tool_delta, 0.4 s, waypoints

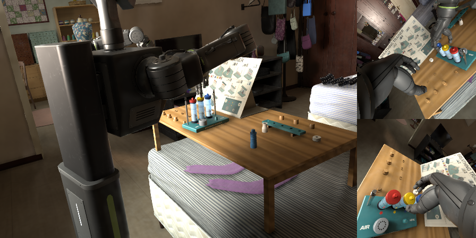R 66 330 1341, 0 100 0, -8 0 100, 43, tips 13 11 105, 20 67 105, 5 67 105, -9 34 55, -18 34 49. L -100 216 1429, 1 100 0, -95 1 -32, 44, tips 12 -11 105, 20 -67 105, 5 -67 105, -8 -34 55, -18 -33 50. Base. Camera 698, -3 31 95, 99 10 0

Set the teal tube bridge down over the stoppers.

R443462478500500524506t500497500i500504500m500504500r500500500l500500500 L500500500500500500499t500500500i500501500m500500500l500500500 B500500500
